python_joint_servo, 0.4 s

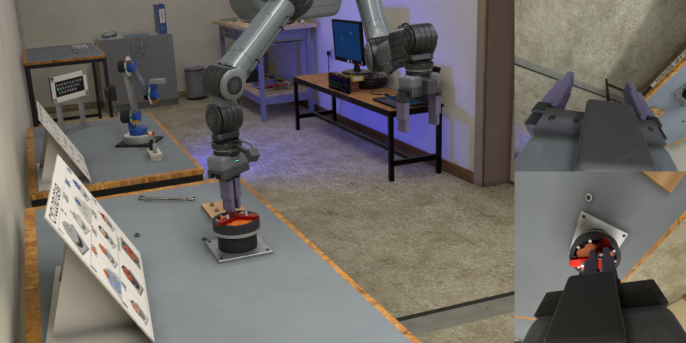R joints 82 -2 125 83 54 -5 -13, 417 -487 954, 1 0 -100, -35 94 0, 12. L joints 30 -12 -28 76 15 -108 16, 539 -4 1080, 0 0 -100, 0 -100 0, 94. Torso joints 634. Base. Camera 1768 -1245 1488, -82 50 -28, 54 84 -7
right.servo_j([1.425, -0.027, 2.187, 1.447, 0.941, -0.083, -0.233])
right.gripper.move(0.012)
left.servo_j([0.528, -0.210, -0.496, 1.323, 0.260, -1.893, 0.282])
left.gripper.move(0.094)
torso.move(0.634)
base.move(0.000, 0.000, 0.000)

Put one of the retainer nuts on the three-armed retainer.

right.servo_j([1.432, -0.024, 2.197, 1.452, 0.931, -0.078, -0.145])
right.gripper.move(0.022)
